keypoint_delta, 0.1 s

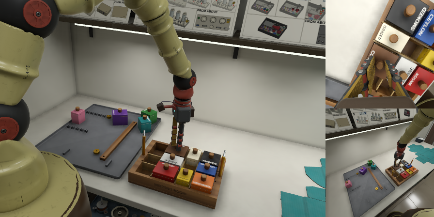R 97 585 861, 0 100 0, 16 0 -99, 26. Base. Camera 1545, 3 45 89, 100 -6 0

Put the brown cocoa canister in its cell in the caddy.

R500500500499500507502500491 B500500500
